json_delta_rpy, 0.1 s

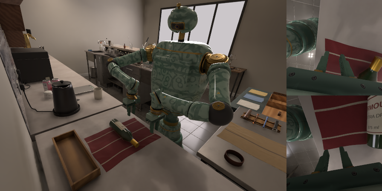R 320 -116 63, 0 -1 -100, 100 4 0, 30. L 313 100 57, -1 0 -100, 100 0 -1, 30. Base. Camera 799 508 557, -62 -67 -41, -75 66 6

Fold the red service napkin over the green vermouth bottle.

{"right": {"position": {"x": 0.2, "y": 0.7, "z": -0.8}, "rotation": {"roll": 0.1, "pitch": -0.1, "yaw": -0.5}}}
